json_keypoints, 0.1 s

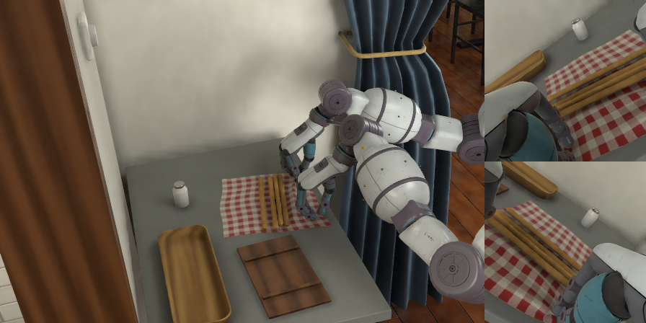R 707 -299 870, 1 0 -100, 96 27 1, 0, tips 20 53 153, 31 61 154, 6 58 154. L 658 -114 878, -1 0 -100, -96 -27 1, 4, tips 22 -47 152, 30 -73 154, 6 -71 154. Base. Camera 653 1311 1912, 11 -85 -52, -99 -8 -9
{"right": {"points": [706.4, -299.1, 990.3, 697.6, -302.2, 870.3, 716.9, -296.7, 870.4], "thumb": [19.9, 53.1, 152.8], "index": [31.1, 60.8, 154.4], "middle": [5.9, 58.0, 153.6]}, "left": {"points": [659.5, -114.0, 997.9, 646.4, -117.5, 878.0, 669.8, -110.9, 877.7], "thumb": [21.6, -47.0, 152.0], "index": [29.7, -72.7, 154.2], "middle": [5.6, -70.8, 153.7]}, "base": [0.0, 0.0, 0.000]}

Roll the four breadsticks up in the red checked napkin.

{"right": {"points": [706.6, -299.0, 988.3, 697.7, -302.0, 868.2, 717.0, -296.5, 868.4], "thumb": [24.9, 82.0, 139.8], "index": [28.1, 40.1, 144.8], "middle": [6.9, 50.8, 149.9]}, "left": {"points": [662.1, -114.1, 998.7, 633.7, -121.8, 879.0, 687.4, -106.7, 878.3], "thumb": [21.2, -29.1, 153.5], "index": [29.7, -87.7, 155.0], "middle": [5.7, -84.6, 154.1]}, "base": [0.0, -0.1, 0.000]}
